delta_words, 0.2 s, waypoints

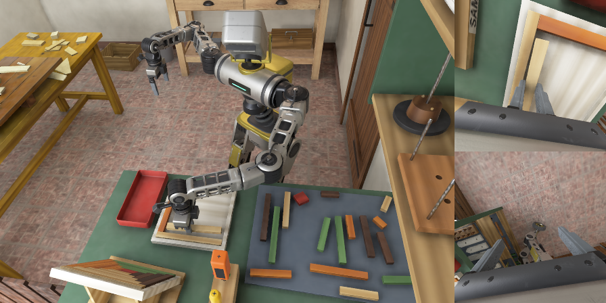R -393 874 1299, 0 100 0, 27 0 96, 110. L -215 983 586, 0 100 1, 14 -1 99, 21. Base. Camera 1049, -6 72 69, 100 8 0

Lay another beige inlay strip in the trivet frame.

R right 0 L left 17 down 4 away 1 cw 2 close 9 B500500500
